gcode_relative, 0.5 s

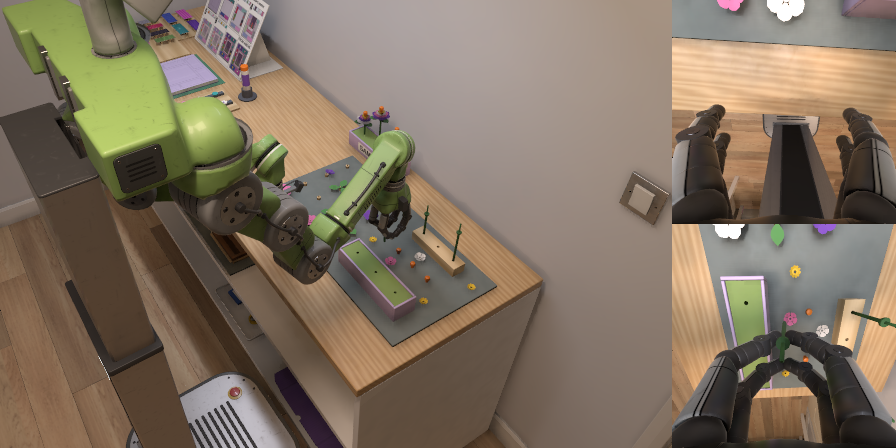R 542 -110 149, 4 1 -100, 100 -2 4, 2, tips 18 -9 146, 18 9 146, -18 6 146, -18 -6 146. L 311 65 118, 0 0 -100, 0 -100 0, 126, tips 18 74 147, 18 -74 147, -18 -74 147, -18 74 147. Base. Camera -178 -898 1180, 42 59 -69, 82 -57 0

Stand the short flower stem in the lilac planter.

T1 G91 G1 X-58.4 Y27.6 Z-20.7 A-0.2 B1.3 C-0.2 S0.0
T1 M100 (thumb) 0.0 1.0 -0.4
T1 M100 (index) 1.0 -0.3 0.2
